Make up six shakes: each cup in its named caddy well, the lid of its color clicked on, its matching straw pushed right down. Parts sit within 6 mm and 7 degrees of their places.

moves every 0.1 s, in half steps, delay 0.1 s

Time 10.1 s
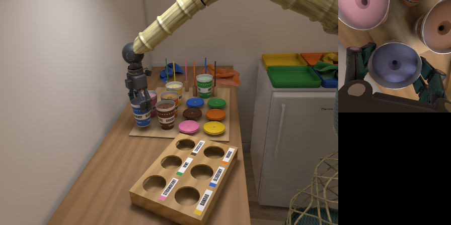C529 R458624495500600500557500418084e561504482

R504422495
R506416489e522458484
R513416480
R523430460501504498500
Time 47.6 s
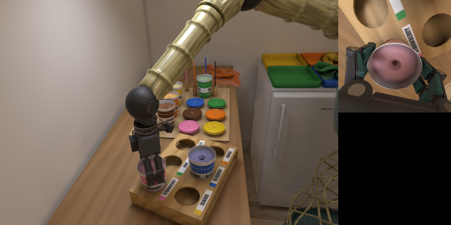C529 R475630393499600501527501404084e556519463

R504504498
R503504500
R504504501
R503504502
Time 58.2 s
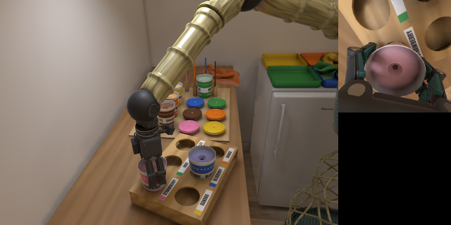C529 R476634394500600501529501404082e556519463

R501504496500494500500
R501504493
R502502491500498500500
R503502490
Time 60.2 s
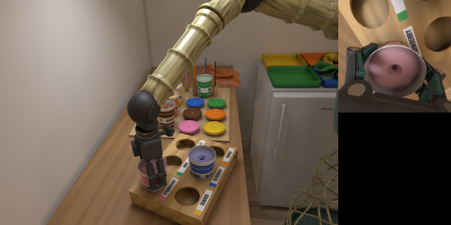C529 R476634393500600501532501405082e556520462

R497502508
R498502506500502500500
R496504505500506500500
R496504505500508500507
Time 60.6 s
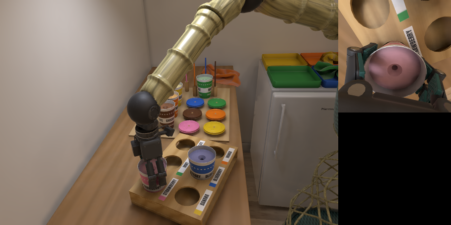C529 R476634393500600501531501405082e556520462

R496502505500504500506
R496500505500500500500
hold
hold
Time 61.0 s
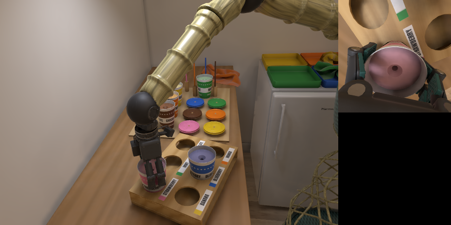C529 R475635393500600501529501404081e556520462

hold
hold
R499500504500500500490
hold
hold
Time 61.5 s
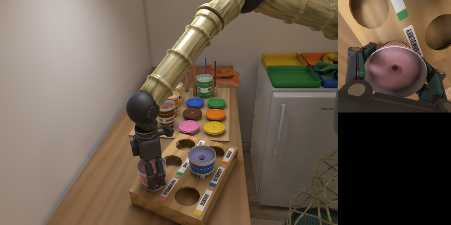C529 R475635393500600500529500404081e556520462

hold
R496500505502496501500
R496498505502492501500
R498498506500490500500
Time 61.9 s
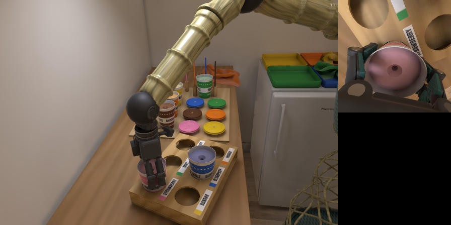C529 R475635393500600500530500405081e556521463

R498498506500488500500
R499498504502486501500
R499498504502486501500
R499498504502488501500
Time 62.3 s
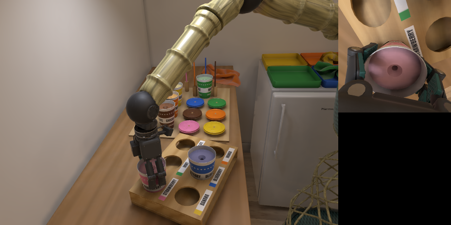C529 R475635393500600499535499406081e556521463

R499498504502490501500
R499498504502490501500
R499500504502490501500
R498498503503490500500
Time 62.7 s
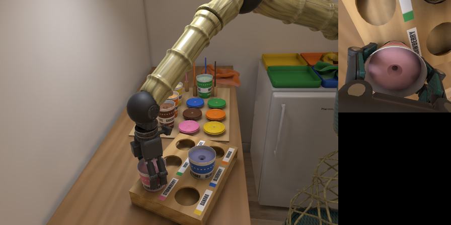C529 R475635393500600499543499410081e555521464

R498498503503490500500
R498498503502492501500
R499498504
hold
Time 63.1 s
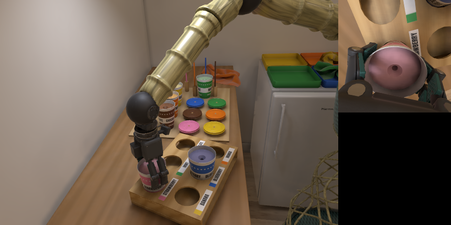C529 R475635393500600500549500413081e555522465

hold
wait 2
R499498502
hold
hold
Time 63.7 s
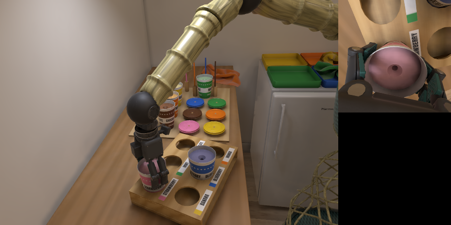C529 R475635393500600500549500413081e555522464

R499498502
hold
hold
hold
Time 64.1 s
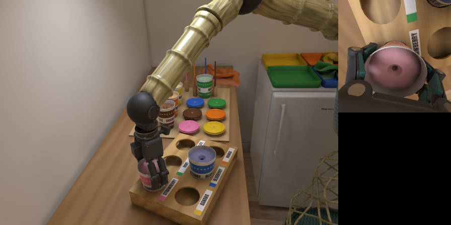C529 R475635393500600500549500413081e555522464

R500498500
R502498497
hold
hold
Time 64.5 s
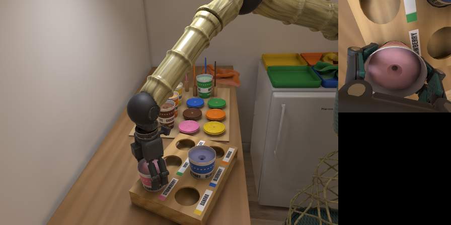C529 R475635393500600500549500413080e555522464

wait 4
R500498500
R500500500
R500502500
R501502498
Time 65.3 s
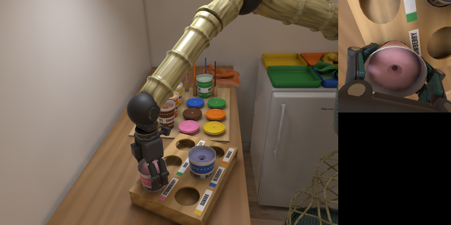C529 R475636393500600500549500413080e555522464

R503502500
R503504500
R500498500
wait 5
R501500498500500500522
hold
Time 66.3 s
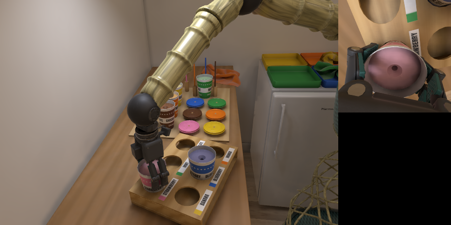C529 R475636393499600500549500413081e555522464

hold
hold
hold
hold
R502492501
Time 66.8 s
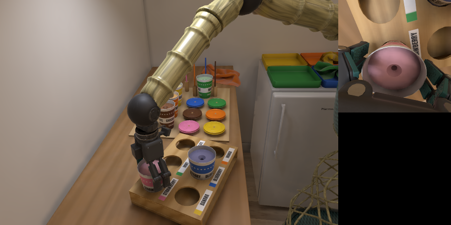C529 R475636393499600500549500413104e555522463

R502484501
R502472501
R503462500
R500446500
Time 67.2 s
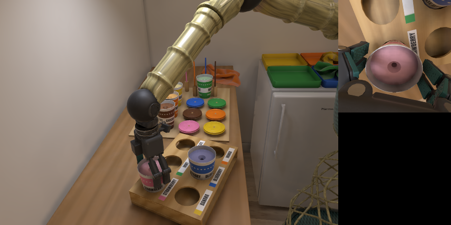C529 R476630393499600500549500413104e557518464

R499436502
R501428516500498497500
R503428535500496497500e512458540
R504444564500494500500e513458561
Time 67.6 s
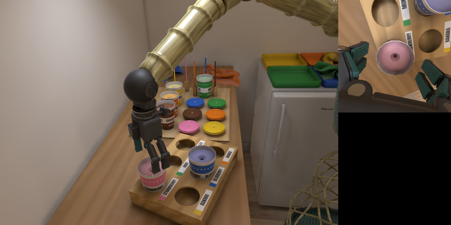C529 R476615397500600500550500413104e560509469

R507470586500492500500e512464573
R508488595500490500500e511472577
R508496597501490498500e510478579
R510500599500492497500
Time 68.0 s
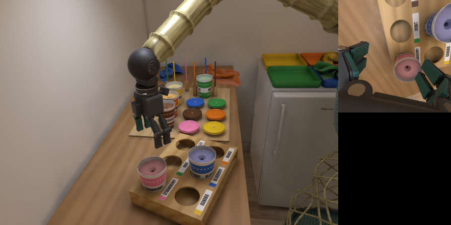C529 R478611416500600500556500417104e562503485

R508500597498492499500
R510500599500490500500
R511500597501490498500
R509500596501490498500e516494573
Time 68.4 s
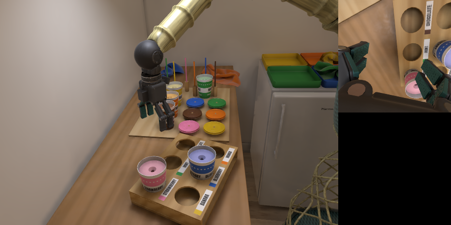C529 R480612438500600499562499421104e566499501

R508500597501490498500e520496576
R510500599500492500500e520496572
R508498597500492500500e523496571
R508498597503490500500e523498568
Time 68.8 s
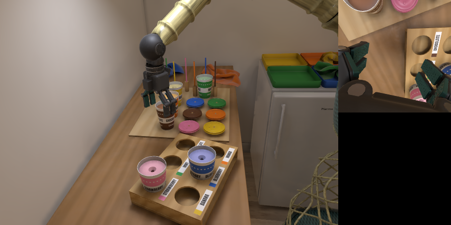C529 R481612457500600499567499425104e569498514

R510502599501490498500
R508502597500492500500
R507500592500492500500
R509504580501492498500e522508553
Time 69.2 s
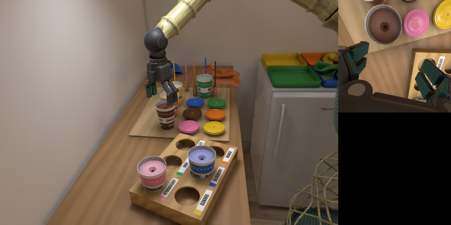C529 R483612481500600499572500431104e576498532

R507510566501494498500e517512546
R503518548502496501500e508512532
R503522532502496501500
R503522515
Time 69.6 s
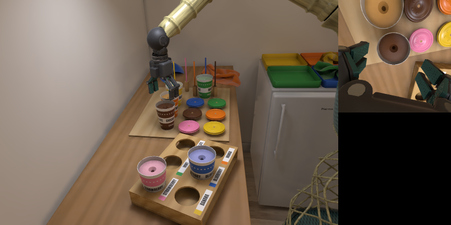C529 R485615492500600500575500434104e579501540

R501516506
hold
R500502500
hold
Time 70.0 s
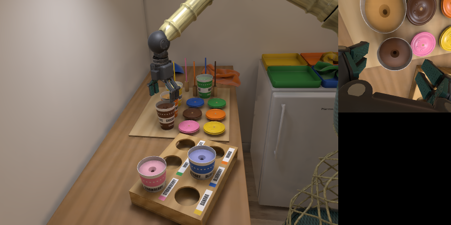C529 R485618493500600500575500434104e578501541

hold
hold
hold
R500500497
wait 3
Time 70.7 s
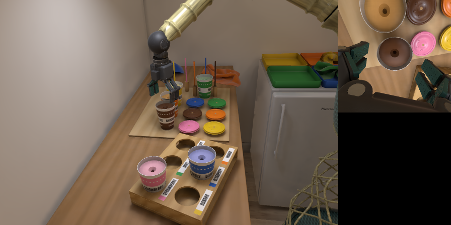C529 R485618493500600500575500434104e578502540

R500502500
R500506500
R500514500
R500522500
R501528498
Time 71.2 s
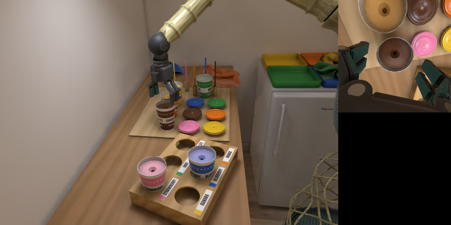C529 R484621493500600500575500434104e577503540

R501534498
R501536498
R500534500
R502530501
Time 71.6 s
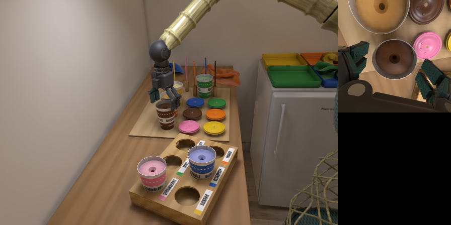C529 R485628493500600500575500434104e575506539

R502524501
R500516500e496514505
R498508499
R500504500
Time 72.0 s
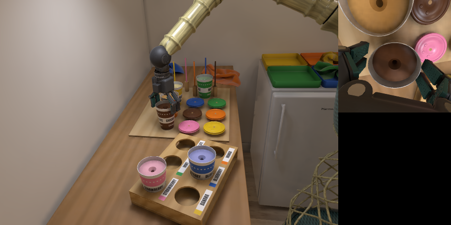C529 R485632493500600500575500434104e574509540

hold
hold
hold
R501500498500500500476
hold
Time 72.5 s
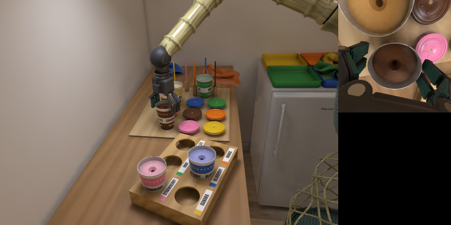C529 R485633493500600500575500434103e574509540

hold
R500498500
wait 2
R500494500500500500495
R500488500
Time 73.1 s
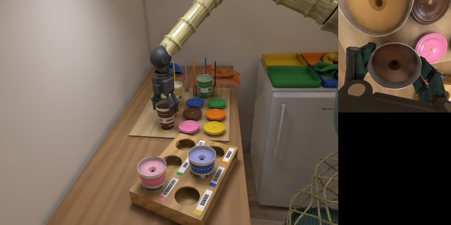C529 R485633493500600500575500434084e574509540

R500478497
R500468497
R500454500
R502446501
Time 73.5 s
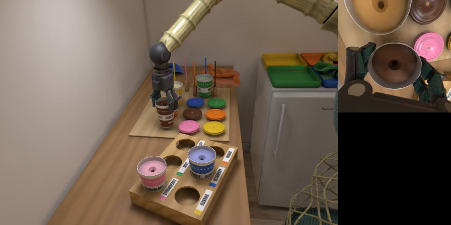C529 R485628493500600500575500434084e575507540

R500438500
R501430498e519474508
R501422498
R501416498
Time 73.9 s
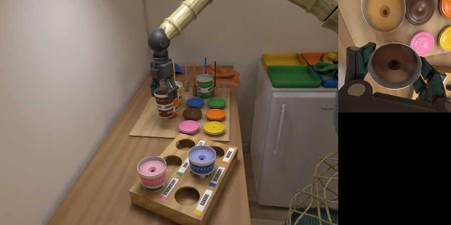C529 R485612493500600500575500434084e580499541

R506414489500504500500
R508418476500508500500
R516438454501514498500e513464477
R521460433501520498500
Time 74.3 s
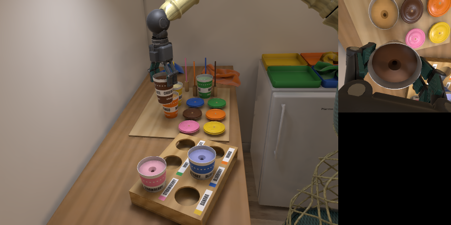C529 R487595488500600500571500430084e585490538

R524480423500524500500
R527490420500526500500
R530494419498528499500
R528496418498526499500e498476448
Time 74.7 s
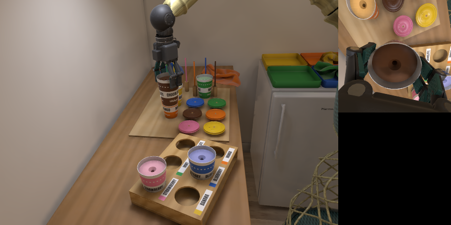C529 R492593471500600500556500417084e585483526

R528496418500526500500e499478446
R528496418500526500500
R526498424500524500500
R524500433500522500500
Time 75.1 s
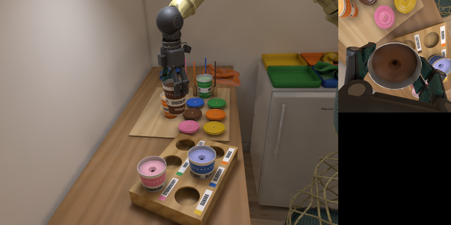C529 R498593453500600500539500408084e585478513

R520506445500518500500
R516508454500516500500
R511510466500512500500
R508514476497508500500e493504487
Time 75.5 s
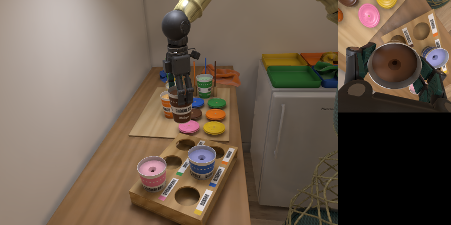C529 R502595443500600500527500404084e584475503

R504514488e493508499
R502510497500500500500e496506499
R503504500e498502499
hold
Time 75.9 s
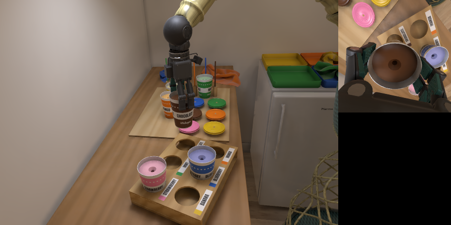C529 R502598441500600500526500403084e583476503

hold
hold
hold
hold
R501500498
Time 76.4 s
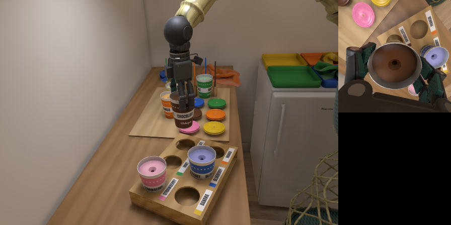C529 R502598441500600500526500403084e583476503

R501506498
R500516500
R500526500
R501536498
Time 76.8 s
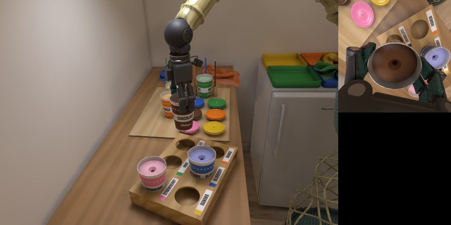C529 R502602441500600500526500403084e582478502

R504544498
R503550500
R502554501e476524494
R500552500e475526496
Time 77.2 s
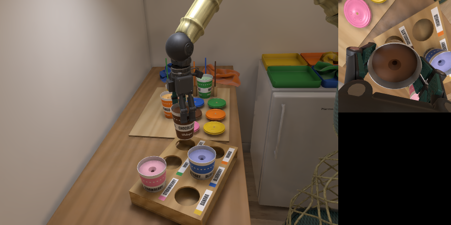C529 R503613441500600500526500403084e577482500

R500548500e481524492
R501542498e483520492
R501536498
R500530500
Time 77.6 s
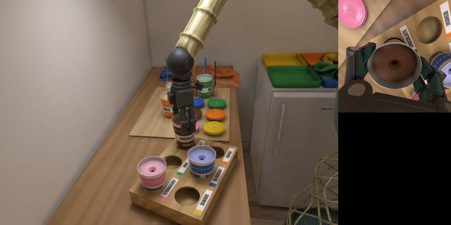C529 R503622441500600500526500403084e574486499

R502526501
R500518500
R501514498
R503510500
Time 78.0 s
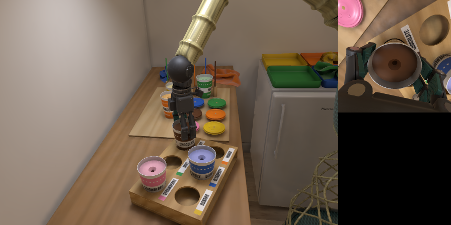C529 R503628441500600500526500403084e571490497

hold
R500500500
hold
hold
hold
